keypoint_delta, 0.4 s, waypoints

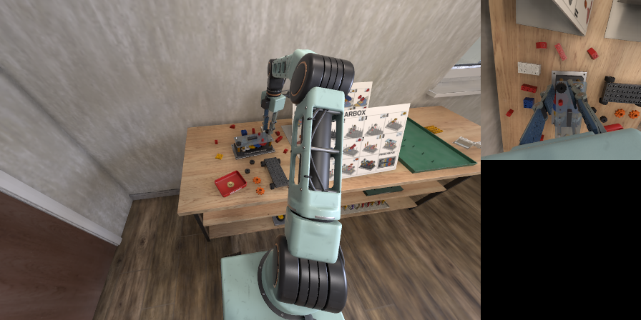R 143 501 671, 0 100 0, 53 0 -85, 33. Base. Head -8 48. Camera 604, 0 74 67, 100 0 0

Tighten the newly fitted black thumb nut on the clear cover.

R500500500477501470522501529 B500500500 E501499
